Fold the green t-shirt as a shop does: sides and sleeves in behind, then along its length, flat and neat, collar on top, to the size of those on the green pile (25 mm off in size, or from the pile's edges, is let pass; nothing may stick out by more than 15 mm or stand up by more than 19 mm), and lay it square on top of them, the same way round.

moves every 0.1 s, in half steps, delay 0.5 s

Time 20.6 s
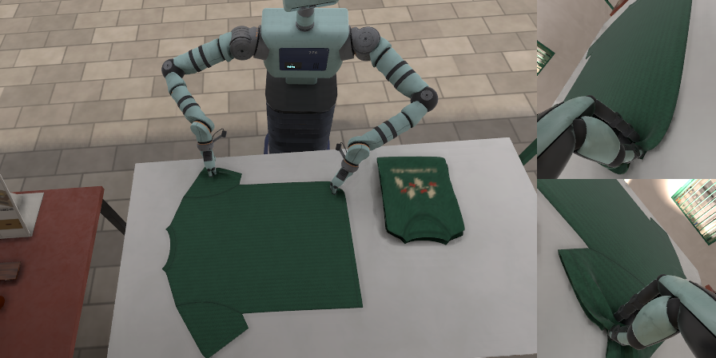C560 R432818442500600500508500400004t512527605i518542605m504544606e394760529 L554818420500600500561501580002t513469605i518454606m503455606e630750472

Rt503525490i497485493m501493496 Lt503475490i498515493m501508496
Rt505536482i496478487m501489493 Lt505464481i497522488m501512493
Rt506540478i496475485m501487492 Lt506459476i497525485m501514492
Rt506540477
R500498502 L502498502i497518488
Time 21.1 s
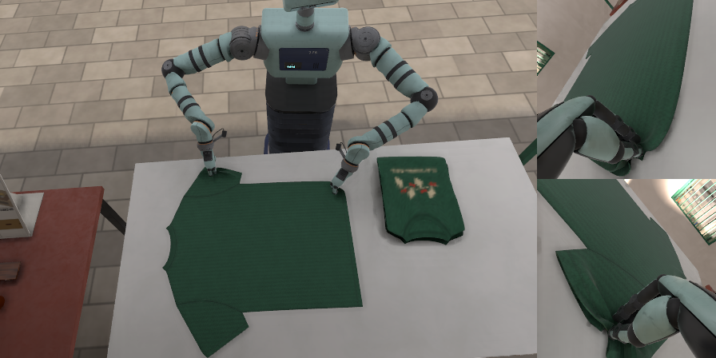C560 R432818442500600500508500400001t512528605i519541605m503542606e394760529 L554818420500600500561500580000t512469606i518457606m503457606e630750472

R500488502 L502488502
R500480502 L502480502
R502474502 L500474502
R502472504 L502474502t507466478
R500474504 L502474504
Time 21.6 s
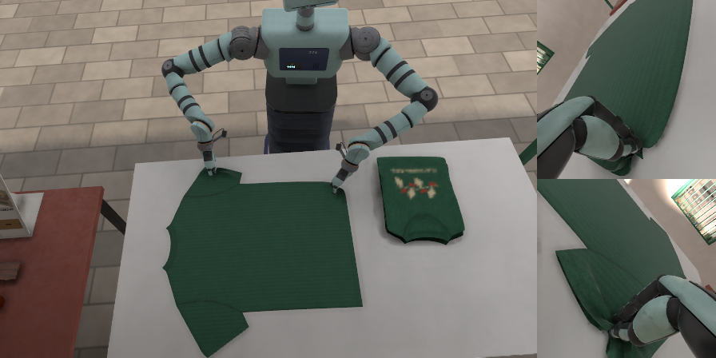C560 R432818442500600500508500400000t512529605i518540605m504542605e394760529 L554818420500600500561500580000t511464604i517464603m503456605e630750472

R500480502 L500480502t507468479
hold
hold
hold
hold
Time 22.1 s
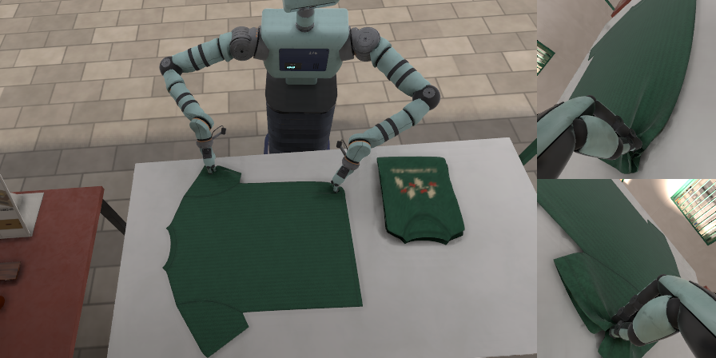C560 R432813442500600500508500400000t512530605i518540605m504542605e393757529 L554813420500600500560500580000t511460603i517464603m502455607e631747472

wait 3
B493500500
B480499500
B466498499
B455497499
B447497499
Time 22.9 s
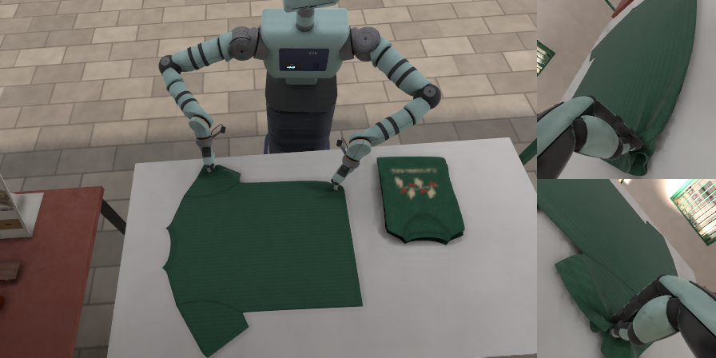C560 R432811442500600500508500400000t512529605i518540605m504542605e393755529 L554812420500600500560500580000t511460603i517464603m502455607e631746472

B443497499
B444497499
B449497500
B458498500
B471499499
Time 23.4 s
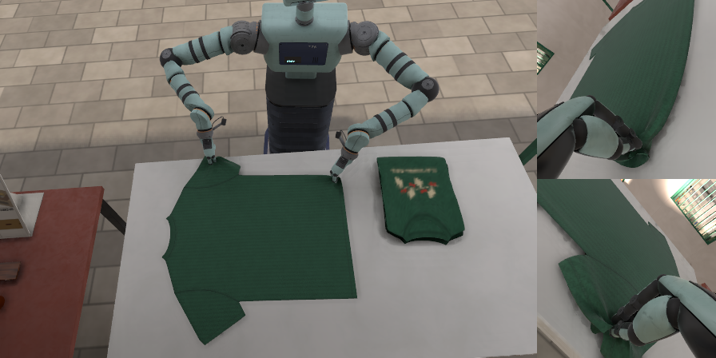C560 R432811456500600500508500400000t512530605i518540605m504542605e393754544 L554812433500600500561500580000t511460603i517464603m502455607e631746486

B485499499
hold
hold
hold
L502494506
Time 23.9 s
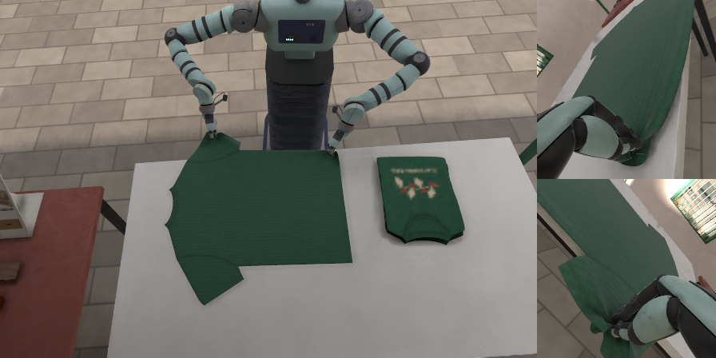C560 R431811485500600499508499400000t512530605i518540605m504542605e393755571 L554811462500600500561500579000t511460603i517464603m502455607e631746514

hold
hold
hold
hold
hold
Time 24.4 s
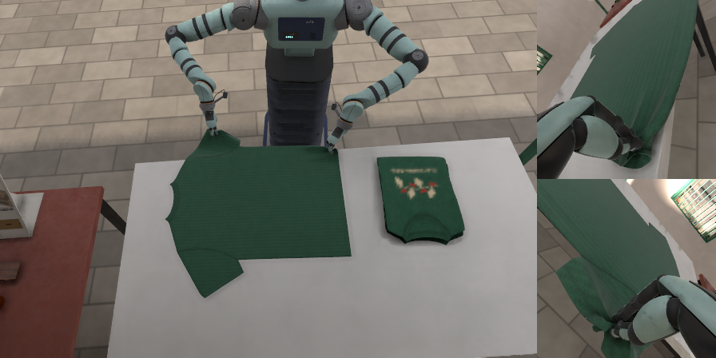C560 R431812488500600500508500400000t512530605i518540605m504542605e393755575 L553812465500600501561499579000t511460603i517464603m502455607e631746517

hold
hold
hold
hold
R502476494500504500500 L500490490502496500500
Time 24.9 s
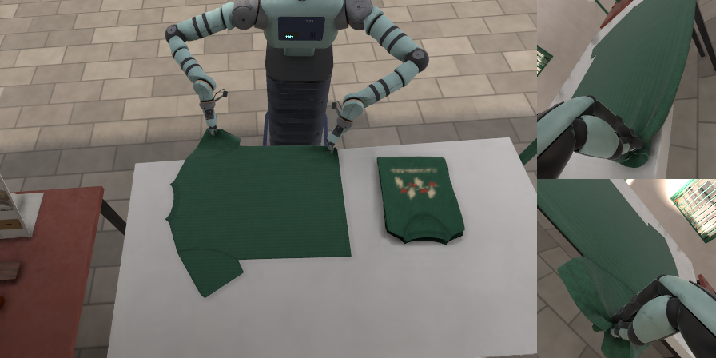C560 R431811488500600500508500400000t512530605i518540605m504542605e393755575 L554812465500600500561500579000t511460603i517464603m502455607e631746517

R504456488500506500500 L498482478502490500500
R502450486 L500482482504488500500
R502450482 L502484488504486500500
R502452480502500500500 L502484492504486500500
R502454476 L502486490504486500500
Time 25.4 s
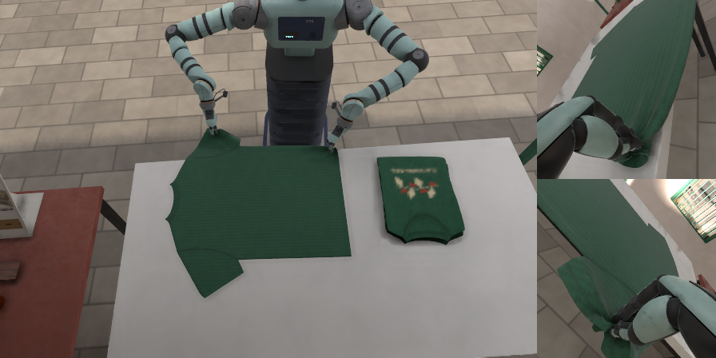C560 R431811488500600500508500400000t512530605i518540605m504542605e393755575 L554812465500600500561500579000t511460603i517464603m502455607e631746517

R502456472504500500500 L502488490504486500500
R502458468506500500500 L500488490504486500500
R502462466506500500500 L500488488504486498500
R501464464506500500500 L502488488504486498500
R501464462506500502500 L502490488506486500500
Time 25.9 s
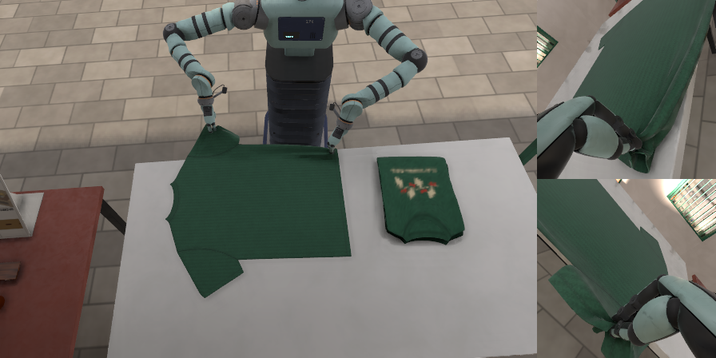C560 R432799484500600500505500400000t512530605i518540605m504542605e393750571 L553808461500600504552497586000t511460603i517464603m502455607e628744515

R503468460504500502500 L502490488506486500500
R503470458504500500500 L502490488504486498500
R503472456506500500500 L502492488504486498500
R503476454506500502500 L502494488504486498500
R503480452504500502500 L502492486504486498500
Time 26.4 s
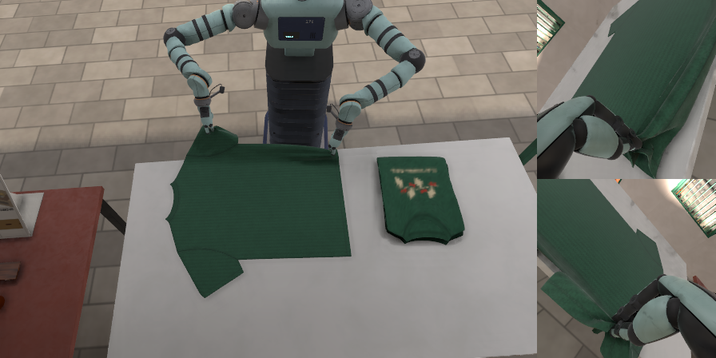C560 R432789474500600506505506400000t512530605i518540605m504542605e395748561 L553805457500600508540492592000t511460603i517464603m502455607e625742513

R503484450504500500500 L502492486504486498500
R503486450506500500500m501487492 L502494486504486498500
R501490450506500502500 L502496486504486498500
R503492454504500502500 L502496486504488498500
R504494474 L500496494502492498500
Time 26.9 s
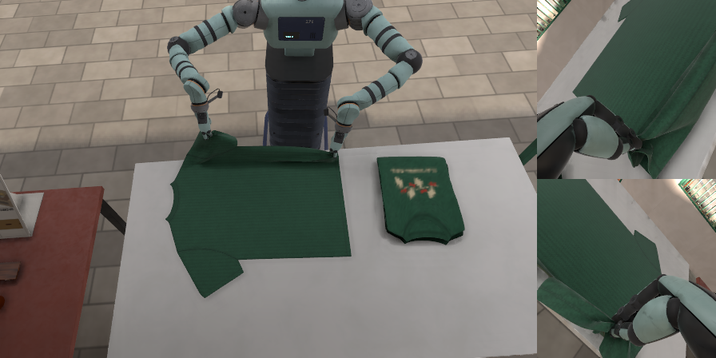C560 R432782462500599512505512401000t512530605i518540605m504542605e401749547 L553804454500599514527487595000t511460603i517464603m502454607e621741510

R502496494
L500496504500500500500
hold
hold
hold
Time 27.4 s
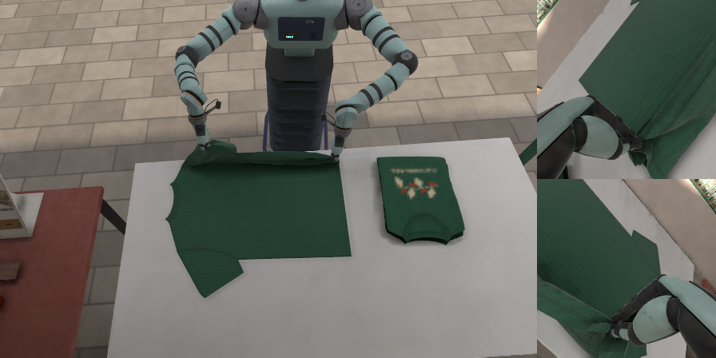C560 R432780448500598519505519402000t512530605i518540605m503541605e412748532 L553803449499598518514482597000t511460603i517464603m502454607e616740508

hold
hold
hold
R500496506
R498496510 L500496506 B502500501
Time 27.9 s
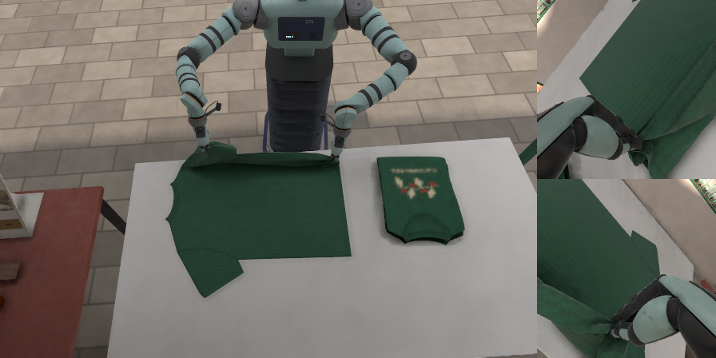C560 R432780447500598518505518402000t512530605i518540605m503541605e413748532 L553803449500598519513482597000t511460603i517464603m502454607e616740508

R498496512500502500500 L498498510 B504500502
R498496512 L496498510 B505500503
R496498516 L496498512500502500500 B506500503
R494496524 L496496516 B508499504
R492496528500502500500 L494496518500502500500 B509499504
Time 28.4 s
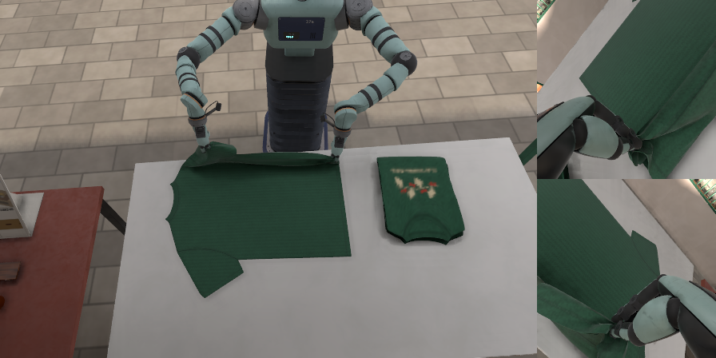C560 R432780447499598518505518402000t512530605i518540605m503541605e412748532 L553803449500598519513482597000t511460603i517464603m502454607e616740508

R492498528 L492498518 B510500505
R490496530502502500500 L492498522500502500500 B511500506
R492496532502504500500 L492498524500502500500 B512499506
R493496536 L490498526500504500500 B513499506
R489496538500502498500 L488496526 B514500507
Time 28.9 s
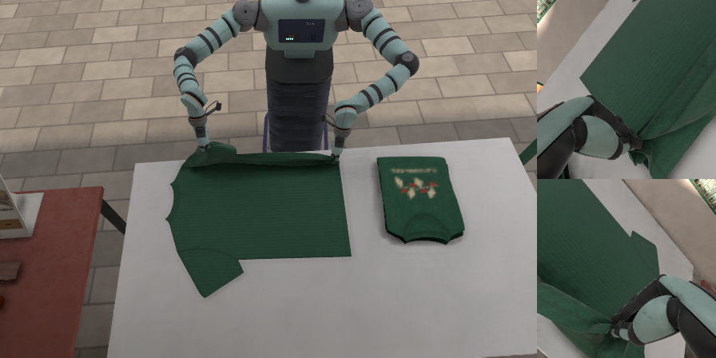C560 R432779447499598518505518402000t512530605i518540605m503541605e410748531 L554803449500598518512482598000t511460603i517464603m502454607e617740506

R487496540500502498500 L488496528500502500500 B514500507
R489496540502504500500 L490498528502502500500 B515499508
R489496542 L490498530502504500500 B516499508
R489498542500504500500 L488498530500504500500 B516500508
R487498544 L486498530 B516500508
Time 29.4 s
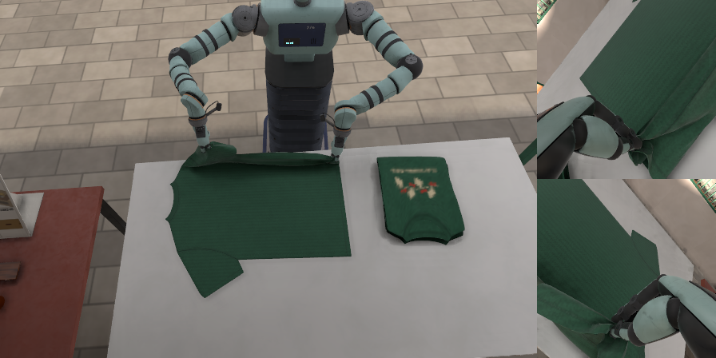C560 R432779447499598518505518402000t512530605i518540605m503541605e405746530 L553803449500598518513482598000t511460603i517464603m502454607e619739502

R489494546500502500500 L488496532500502500500 B516499508
R487494546502504500500 L488496532500504500500 B517499509
R487496546502504500500 L486496532500504500500 B517499509
R489496544 L488498530502504500500 B516499508
R487496544500502500500e487482538 L488498530 B516500508
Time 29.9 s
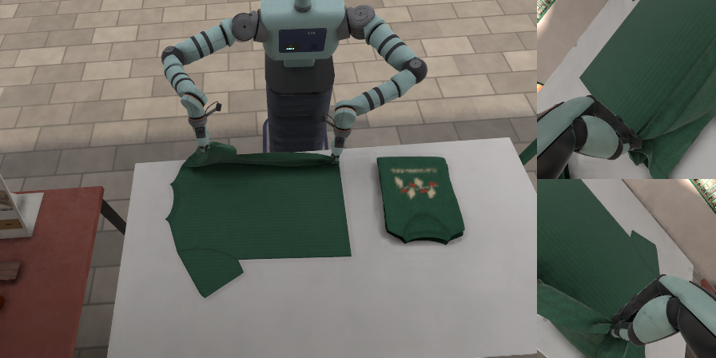C560 R432780447500598518505518402000t512530605i518540605m503541605e399743528 L554803449500598518512482598000t511460603i517464603m502454607e622739497

R487496544500504500500e489476536 L488496530500502502500e498494498 B516500508
R489496542502504500500 L490496530500504502500 B515499508
R489496540 L490496528500504500500 B515499507
R489498540500502500500 L488498528 B514500507
R491496536500504500500 L490498524500502500500 B513500507
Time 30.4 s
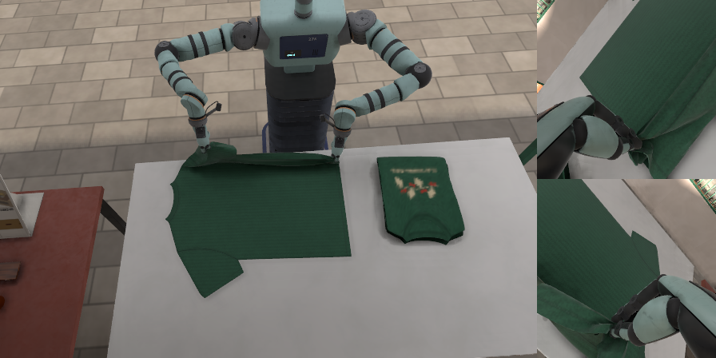C560 R432779447499598518506518402000t512530605i518540605m503541605e395736527 L554803449500598519512481598000t511460603i517464603m502454607e625738491

R492494534 L492498524500504500500 B512499506
R492494532 L494498522 B511499505
R490496530502502500500 L492496520 B511500505
R492496528 L492496518500502500500 B510500505
R494496522500502500500 L496498516 B508500504
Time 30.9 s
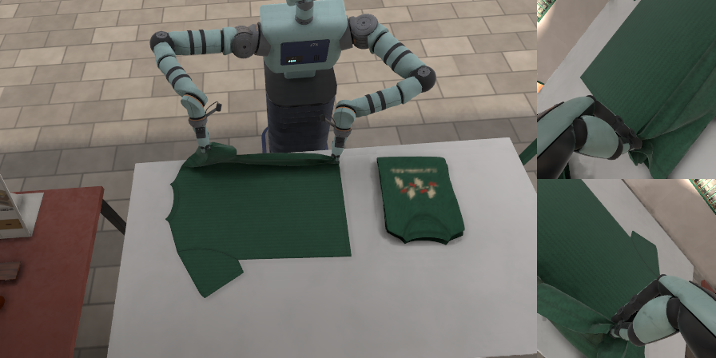C560 R433780446499598518505518402000t512530605i518540605m503541605e395724526 L554803449500598518512482598000t511460603i517464603m502454607e627737485

R494496520 L496498514 B506500503
R496496520 L496496512 B505500503
R498496516 L498496510500502500500 B504499502
R498496510 L500498508 B503499501
hold
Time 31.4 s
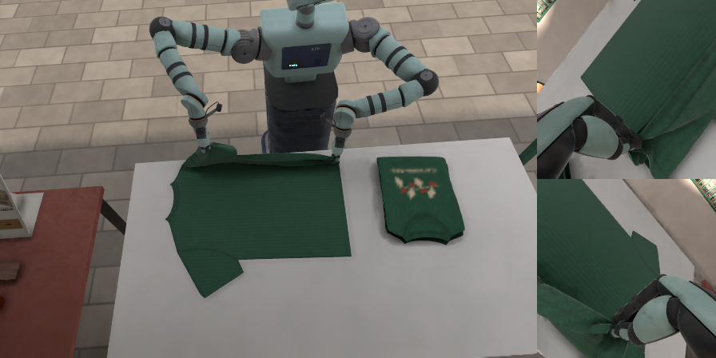C560 R433780446499598519506519402000t512530605i518540605m503541605e400708523 L554803449500598518512482598000t511460603i517464603m502454607e628737481

R500496504 L500496502
hold
hold
hold
hold
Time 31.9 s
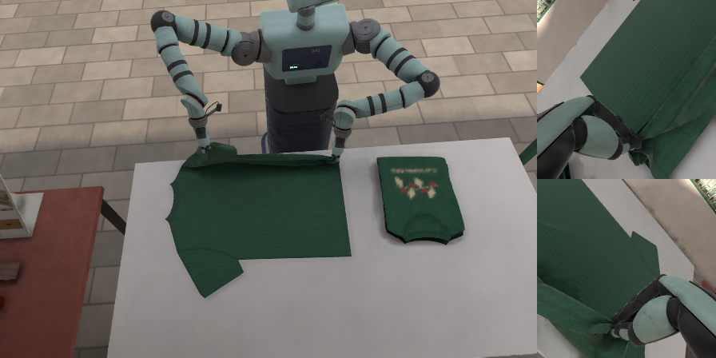C560 R433780446499598518506518402000t512530605i518540605m503541605e403701522 L554803449500598519512482598000t511460603i517464603m502454607e628737479

hold
hold
hold
R500498482504500500500 L500498494502492498500
R499500458506502500500 L498500484506484498500
R497506448506502500500 L498502478508480496500
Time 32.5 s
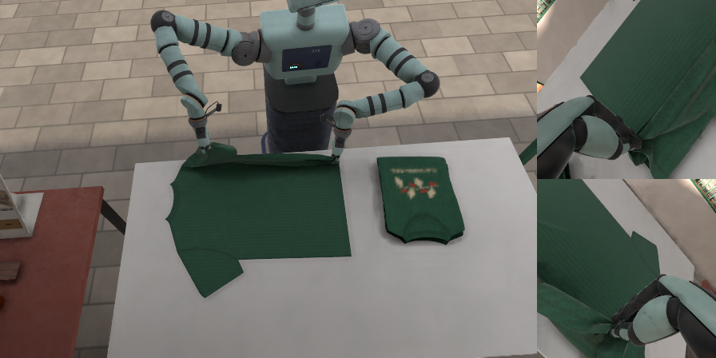C560 R433780446499598518506518402000t512530605i518540605m503541605e403701522 L554803449500598519512482598000t511460603i517464603m502454607e628737479

R497510444506502500500 L500502478508480496500
R501514446506500500500 L502502480506480496500
R505516448506498502500 L504504482506480494500
R507520450506500502500 L504508482506480494500
R507524450506500502500 L502508482506480494500
R503528452506500502500 L502508482508480494500
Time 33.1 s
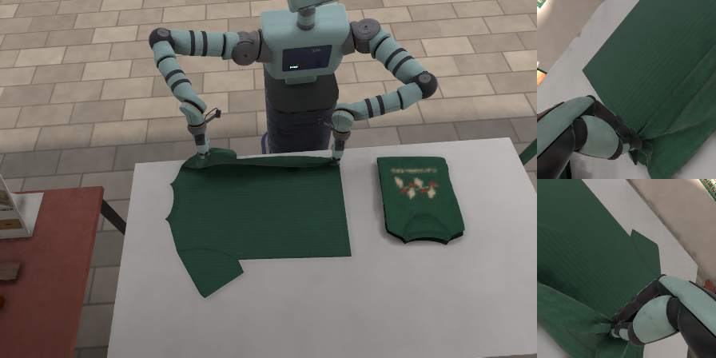C560 R432780438500597522505522403000t512530605i518540605m503541605e397719516 L553804446500597522502478597000t511460603i517464603m502454607e625737476

R501530456506500502500 L502510484508482494500
R503532458506500502500 L502510486506482494500
R503534462504500502500 L502510486506480494500
R504536466504500502500 L502510488506480494500
R502536470506500502500 L502510490506482492500
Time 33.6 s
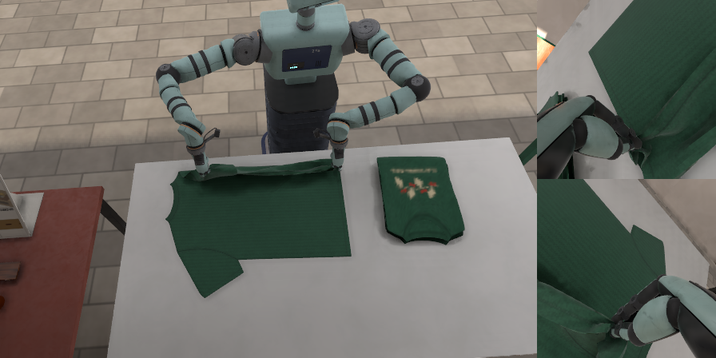C560 R432786423500596530505530405000t512530605i518540605m503541605e399742500 L553806440500596529482472594000t511459603i517464603m502454607e618736473

R502538474506500502500 L502510490506482492500
R502540478504500502500 L502510492506482492500
R502540482504500502500 L502512494506480492500
R502542488504500500500 L502512496506480492500
R502542492502500500500 L502512498504482492500
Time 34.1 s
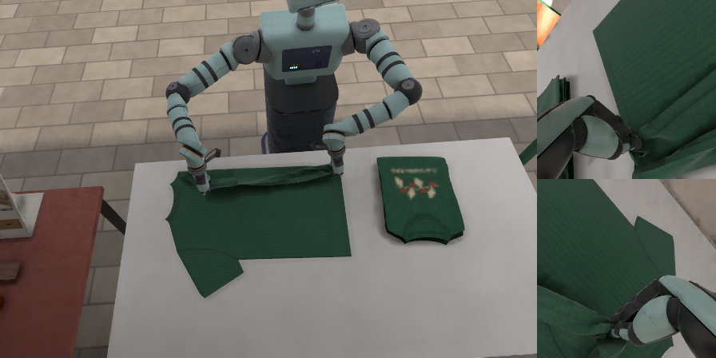C560 R433797412500593536505536407000t512530605i518540605m503541605e408752488 L553810435499593536463467587000t511459603i517464603m502454607e611736470

R502540496 L502510500500484492500
R502522500 L502504502500490496500
R502504502 L502500502
hold
hold
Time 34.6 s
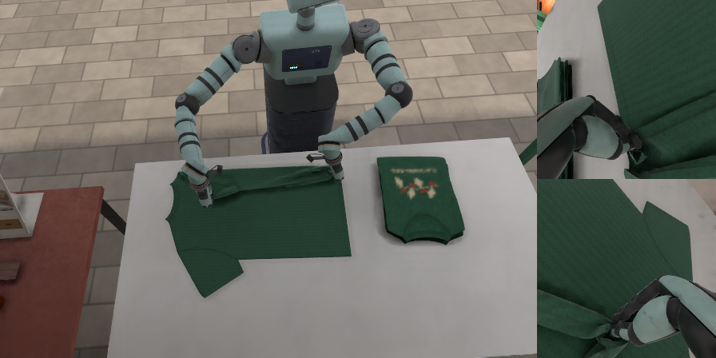C560 R432809406500591542505542410000t512530605i518540605m503540605e415758481 L554814433500591542446465576000t511459603i517464603m502454607e602737467

hold
hold
hold
R502496504
Rt506538478i496476485m502488493 L502496502498500500500t507470481i497517489
R502494498494500500500t504527487i498487493m501497497 L504494500494500500500t505482490i499507496m502508495
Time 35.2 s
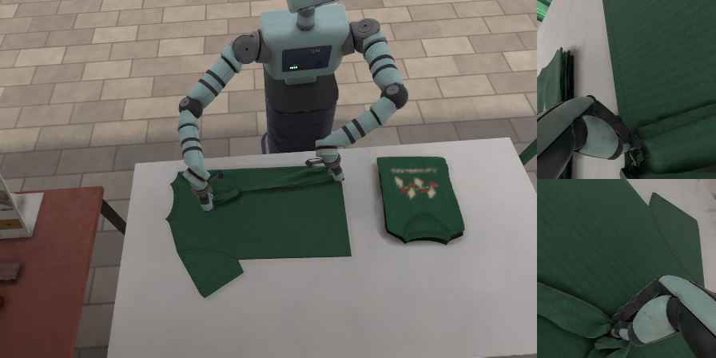C560 R433815405500591542505542410000t512530605i518539605m503540605e417761480 L554815433499591542439466572000t511459603i517464603m502454607e599738467

R502492494488500500500t502502497i500511501m500512500 L508492498488500500500t503509501i501487502m501490499
R502490494486500500500t501484500i501527502m500522501 L510492496486500500500t502526502i501471503m501483499
R502490494486500500500t501479500i500525500m501526500 L508492496486500500500t503530502i501472502m500479498
R502490492486500500500t501478501i499522499 L508492496486500498500t503529501i500478501
R502490492486500500500t500489500i499509499m501509500 L510492496486500498500t501514500i499490499m500492499
R502490492486500498500t500497500i500503500m500502500 L510492496486500500500t500505500
R502492494486500498500 L508492496488500500500i500498500m500501500
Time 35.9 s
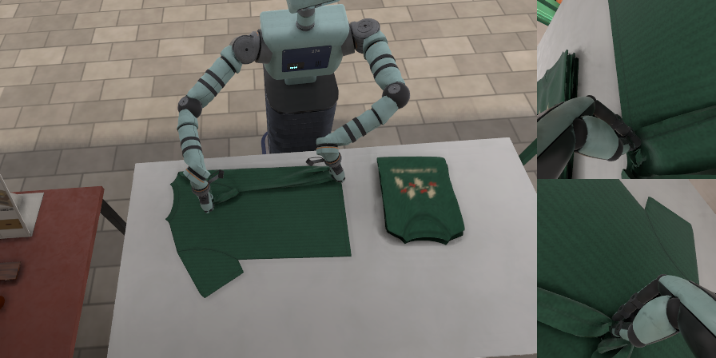C560 R433814404499593537505537407001t512531604i518544605m503546605e416761481 L554815432499593537439471573000t510460602i517460604m503449607e601737467

Ri500499500 L506494498492500500500t500499500
hold
R502496502
hold
hold
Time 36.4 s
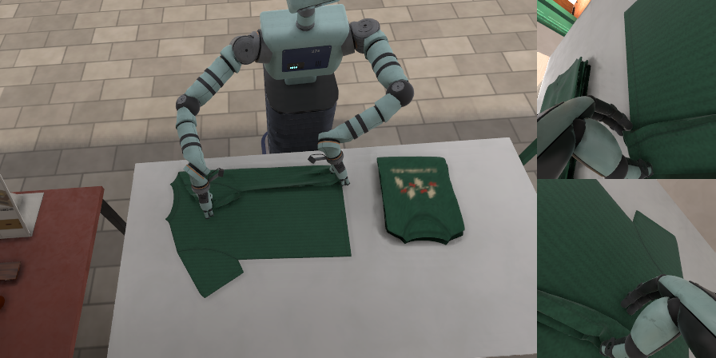C560 R433813401500597525505525403046t513510605i518568606m504568605e414762484 L556813430500597525439480577045t513490605i517433605m503432605e604735468

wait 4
L502498504
hold
hold
L502496502
R506496506494498500500 L502490500
R514494512482494498500 L502478498496500500500
R520490516476492498500 L502470498494500500500
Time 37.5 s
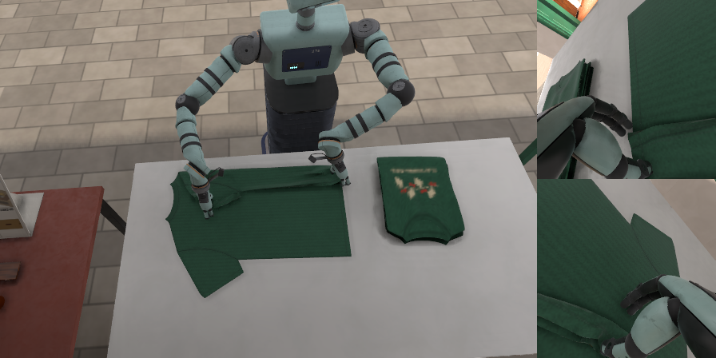C560 R433813400500597523505523403044t513511605i518568605m504568605e413762485 L557813429500598522439482577044t513489605i518433605m503433605e604735468

R520490518474490496500 L502468500494500500500
R520492518474490496500 L502468498494500500500
R522492518474490496500 L500470496494500500500
R522492518474490496500 L500470496494500500500
R522492518474490496500 L502470498494500500500
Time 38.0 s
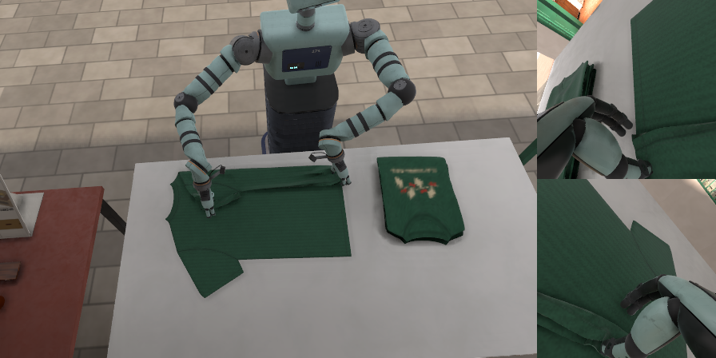C560 R434813401500599514508514401044t513511605i518568605m504568605e411763488 L557811428500598520439484577044t513489605i518433605m503433605e605734468

R516500512480492498500 L502472496496502500500
R510516504490496498500 L502474492496506500500
R508520492 L502478488496508500500
R510510482 L502480488496508500500
R514498476 L502480490496510500500
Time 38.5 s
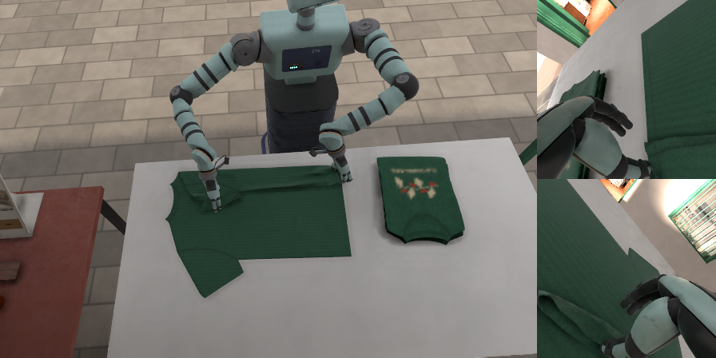C560 R440811404502599489517489402044t513511605i518568605m504568605e405765498 L557803427500599515439488578044t513489605i518433605m503433605e606728469

R514496476 L502478490496510500500
R512496476 L502478490496510502500
R514496476 L500480490496510502500
R514496476 L500480490496510500500
R512496476 L502480490496508500500
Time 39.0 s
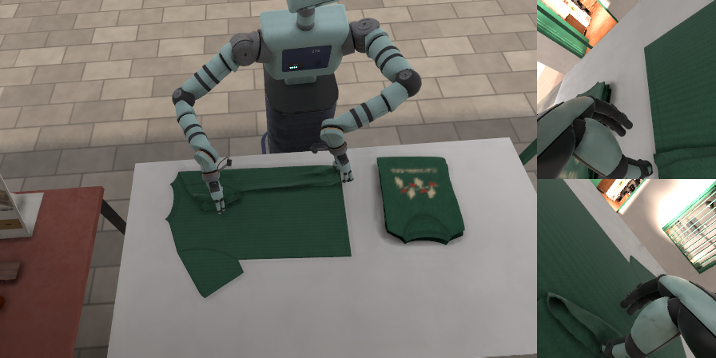C560 R443814402504598483520483404044t513511605i518568605m504568605e406769500 L557797424501599511444491582044t513489605i518433605m503433605e607726469

R512496476 L502480488496508502500
R514496476 L502478488496510502500
R514496476 L502478490496510500500
R514496476 L502480490496510500500
R514496476 L500480490496510500500
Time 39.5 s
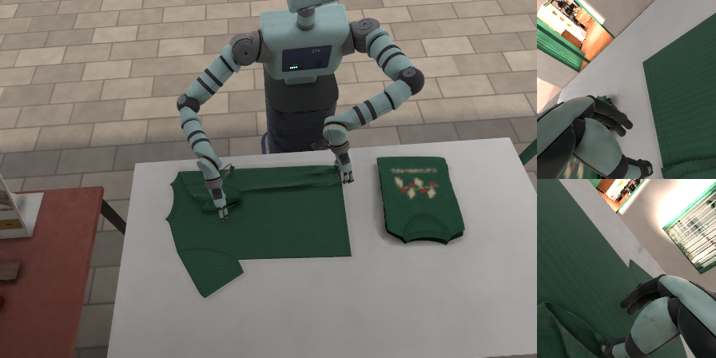C560 R446814394504598483520483404044t513511605i518568605m504568605e411771494 L557792420501600508452494588044t513489605i518433605m503433605e609724470

R512496476 L500480490496510502500
R512486478 L502478490496508502500
R512470480 L502478490496508500500
R512458482 L502478490496510500500
R510454482 L502480490496510502500
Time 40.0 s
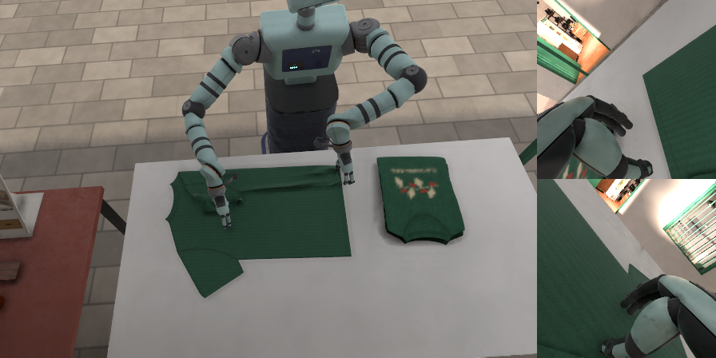C560 R449815387504598483520483404044t513511605i518568605m504568605e417772487 L557787416501600504460496592044t513489605i518433605m503433605e611723471

R508464486 L502484492498508502500
hold
R502492500
hold
hold
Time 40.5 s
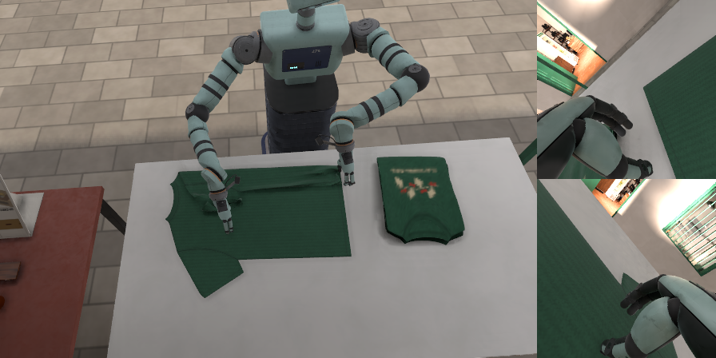C560 R452809380504598483520483404044t513511605i518568605m504568605e421770481 L556782413500600501469499595044t513489605i518433605m503433605e613722472

R490496528502490502500
R479496552506480504500
R475496562506476504500 L500496504
R473496562506476502500
R473496560508478502500
R475498560508478502500
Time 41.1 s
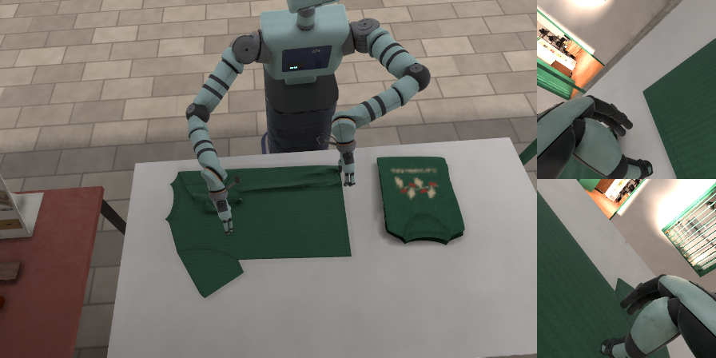C560 R452806379504598483520482404044t513511605i518568605m504568605e422768479 L556781412500600501471499596044t513489605i518433605m503433605e614722472

R475498562508476504500
R475496562508476504500
R475498562508476502500
R477500558508478502500
R487516550506486502500
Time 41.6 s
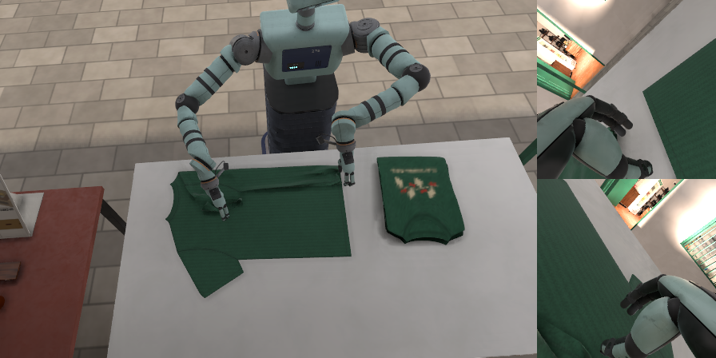C560 R446806394503599489539488409044t513511605i518568605m504568605e411765489 L556781412500600501471499596044t513489605i518433605m503433605e614722472

R497532538
R502538520
R502532500
R500518486
R500504478
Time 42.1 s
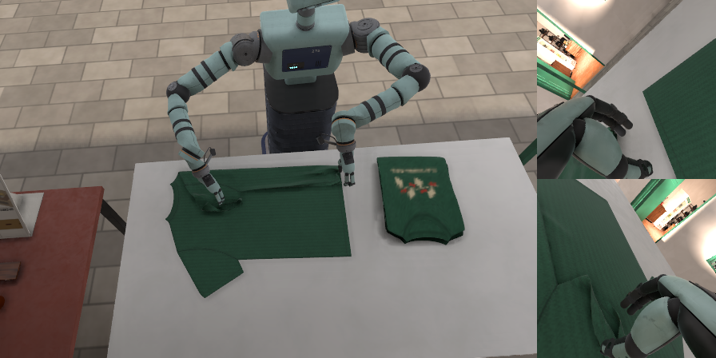C560 R439806410502600495558495419044t513511605i518568605m504568605e402760500 L556781412500600501471499596044t513489605i518433605m503433605e614722472

R500498476
R500496474
R500496474
R498496474
R500496474
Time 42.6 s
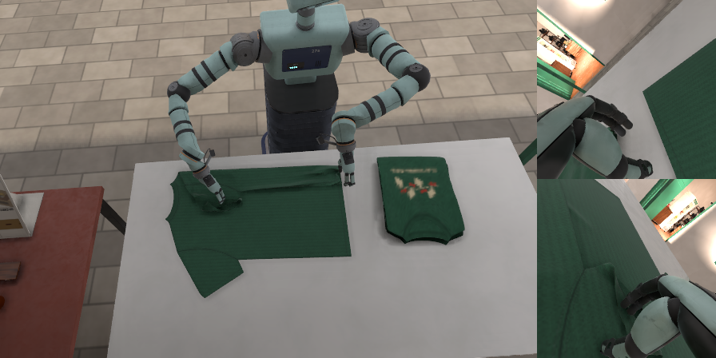C560 R438815413502600497560496420044t513511605i518568605m504568605e403764502 L556781412500600501471499596044t513489605i518433605m503433605e614722472

R500496474
R500496474
R500496474
R500498476
R498496476
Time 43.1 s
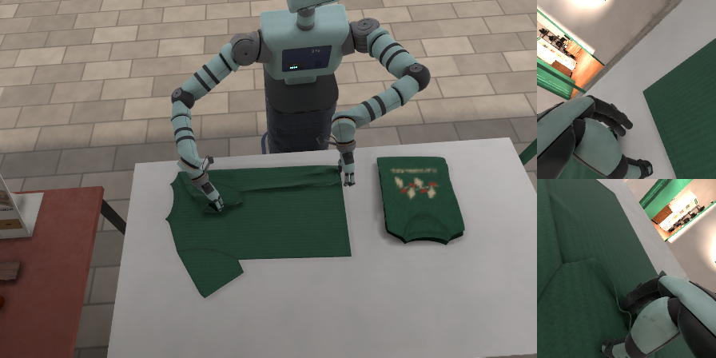C560 R437815405502600497560496420044t513511605i518568605m504568605e407766496 L556781412500600500471500596044t513489605i518433605m503433605e614722472

R500496474
R500496474
R500498474
R500496476
R500496476
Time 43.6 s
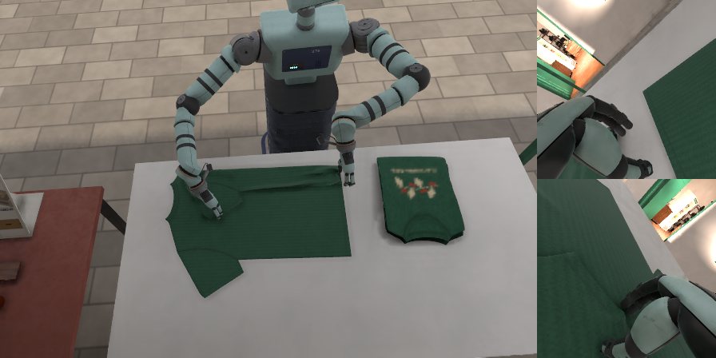C560 R437815398502600497560496420044t513511605i518568605m504568605e412767489 L556781412500600501471499596044t513489605i518433605m503433605e614722472

R500496474
R500496474
R500494476500502500500
R500478480500514502500
R500462486498526502500
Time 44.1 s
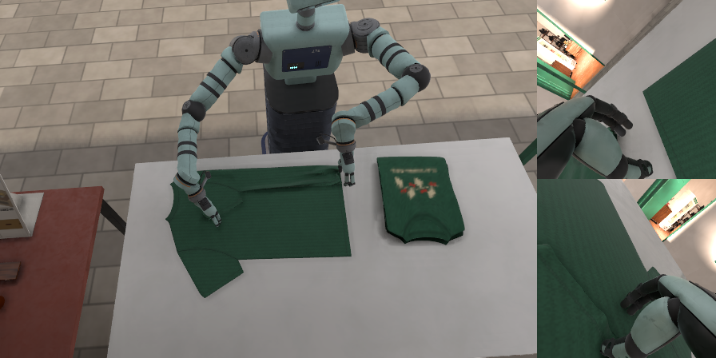C560 R436816390502600497560496420044t513511605i518568605m504568605e419767481 L556781412500600501471499596044t513489605i518433605m503433605e614722472

R500454488498530500500
R500454488498532500500
R502454488500532500500
R502458488500530500500
R502472494498518500500
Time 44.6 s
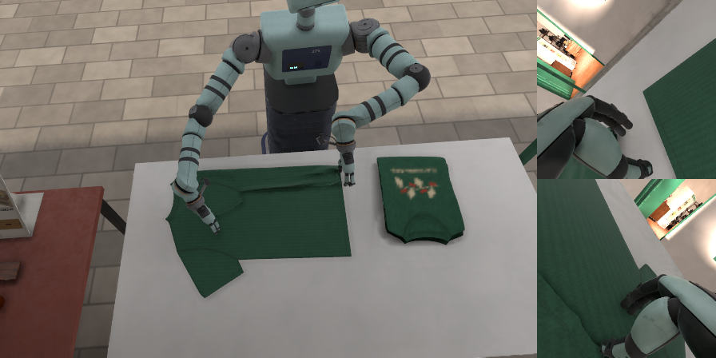C560 R435814382502600497556497417044t513511605i518568605m504568605e426764474 L556781412500600501471499596044t513489605i518433605m503433605e614722472

hold
hold
R502496502500500500500
R502496502
hold
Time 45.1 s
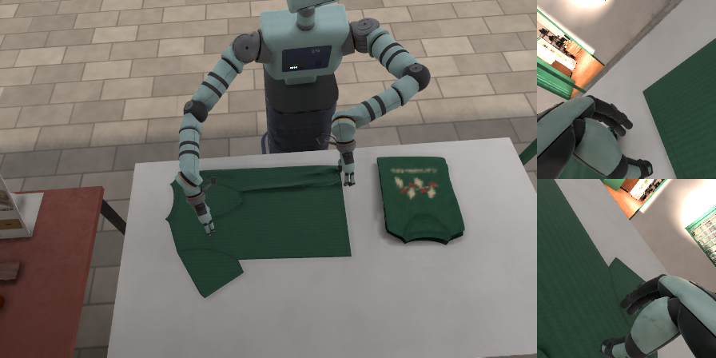C560 R435803378501600496530496405044t513511605i518568605m504568605e422759475 L556781412500600501471499596044t513489605i518433605m503433605e614722472

B501500500
B507498500
B518493500
B530489500
R498506492502500500500 B540486500
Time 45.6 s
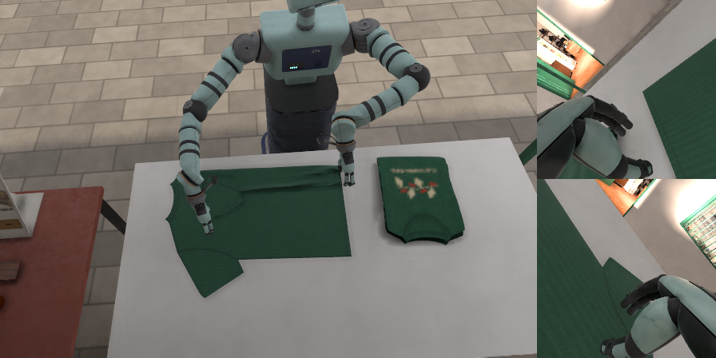C560 R435802378501600496527496404044t513511605i518568605m504568605e422759475 L556781412500600501471499596044t513489605i518433605m503433605e614722472

B548483499
B552481499
B552481500
B548483500
L502492510498500500500 B542485500
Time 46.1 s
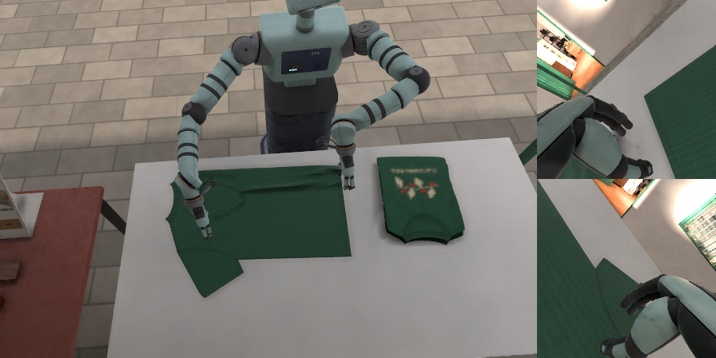C560 R433801371501600495527495404044t513511605i518568605m504568605e421759467 L555780405500600500471500596044t513489605i518433605m503433605e612723464

B532488500
B520493500
hold
hold
hold
